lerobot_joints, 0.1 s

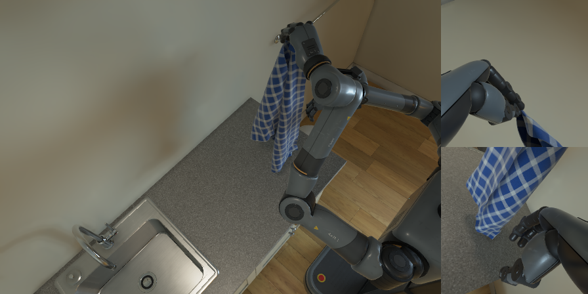R joints 33 60 -18 115 76 -76 -1, 575 -209 1159, 0 0 -100, 70 71 0, 46, tips 17 16 123, 26 78 125, 6 78 125, -15 78 121. L joints 95 32 -22 88 35 -71 35, 623 -5 1698, 74 -35 -57, -52 24 -82, 0, tips 13 -42 123, 23 -46 123, 6 -49 125, -13 -47 121. Torso joints 781. Camera 250 567 2276, 42 -30 -86, -71 -70 -11
{"right_j1.pos": 33.5, "right_j2.pos": 60.3, "right_j3.pos": -18.4, "right_j4.pos": 115.1, "right_j5.pos": 75.8, "right_j6.pos": -76.3, "right_j7.pos": -1.0, "right_grip.pos": 47, "right_thumb_x.pos": 17.2, "right_thumb_y.pos": 15.8, "right_thumb_z.pos": 123.4, "right_index_x.pos": 26.4, "right_index_y.pos": 78.1, "right_index_z.pos": 124.7, "right_middle_x.pos": 5.6, "right_middle_y.pos": 77.7, "right_middle_z.pos": 124.7, "right_ring_x.pos": -15.4, "right_ring_y.pos": 78.4, "right_ring_z.pos": 121.2, "left_j1.pos": 95.4, "left_j2.pos": 32.0, "left_j3.pos": -22.2, "left_j4.pos": 88.0, "left_j5.pos": 35.1, "left_j6.pos": -70.7, "left_j7.pos": 35.1, "left_grip.pos": 0, "left_thumb_x.pos": 13.1, "left_thumb_y.pos": -42.0, "left_thumb_z.pos": 123.3, "left_index_x.pos": 23.4, "left_index_y.pos": -45.7, "left_index_z.pos": 123.3, "left_middle_x.pos": 5.6, "left_middle_y.pos": -48.9, "left_middle_z.pos": 125.3, "left_ring_x.pos": -12.6, "left_ring_y.pos": -47.3, "left_ring_z.pos": 121.4, "t1.pos": 781.5}

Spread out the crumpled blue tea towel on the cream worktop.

{"right_j1.pos": 33.5, "right_j2.pos": 60.3, "right_j3.pos": -18.4, "right_j4.pos": 115.1, "right_j5.pos": 75.8, "right_j6.pos": -76.3, "right_j7.pos": -1.0, "right_grip.pos": 48, "right_thumb_x.pos": 17.2, "right_thumb_y.pos": 15.5, "right_thumb_z.pos": 123.4, "right_index_x.pos": 26.1, "right_index_y.pos": 78.2, "right_index_z.pos": 124.7, "right_middle_x.pos": 5.6, "right_middle_y.pos": 77.7, "right_middle_z.pos": 124.7, "right_ring_x.pos": -15.7, "right_ring_y.pos": 78.1, "right_ring_z.pos": 121.2, "left_j1.pos": 95.4, "left_j2.pos": 32.0, "left_j3.pos": -22.2, "left_j4.pos": 88.1, "left_j5.pos": 35.1, "left_j6.pos": -70.7, "left_j7.pos": 35.1, "left_grip.pos": 0, "left_thumb_x.pos": 21.6, "left_thumb_y.pos": -75.5, "left_thumb_z.pos": 105.9, "left_index_x.pos": 22.0, "left_index_y.pos": -28.8, "left_index_z.pos": 114.6, "left_middle_x.pos": 5.6, "left_middle_y.pos": -37.3, "left_middle_z.pos": 118.9, "left_ring_x.pos": -12.1, "left_ring_y.pos": -47.3, "left_ring_z.pos": 121.4, "t1.pos": 781.5}
